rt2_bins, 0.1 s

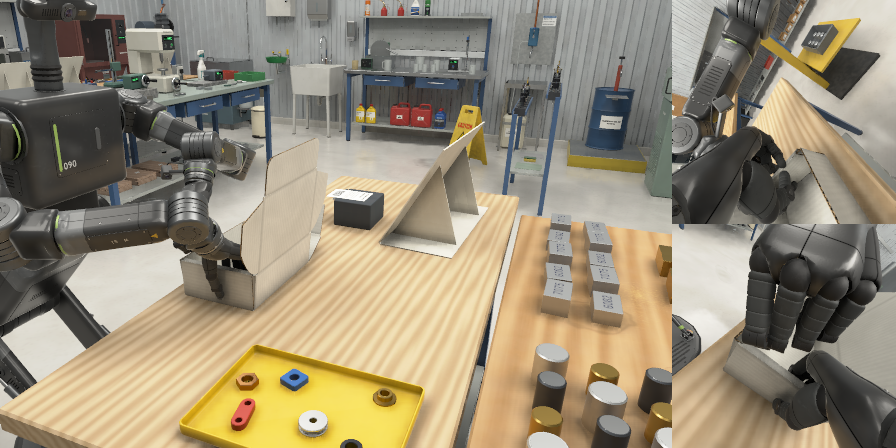R 549 -128 30, 0 0 -100, 0 100 0, 5, tips 16 37 124, 21 56 125, 4 56 124, -12 58 121, -27 57 109. L 481 -107 95, 34 0 -94, 1 100 0, 0, tips 17 -37 106, 19 -57 108, 6 -44 74, -10 -41 66, -22 -39 60. Base. Camera 1115 -910 538, -36 86 -36, 92 38 1

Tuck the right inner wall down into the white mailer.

0 128 128 128 128 128 128 255 128 128 128 128 128 128 128 128 128 128 128 128 128 128 128 128 128 124 128 128 128 255 128 128 128 128 128 128 128 128 128 128 128 128 128 128 128 128 128 128
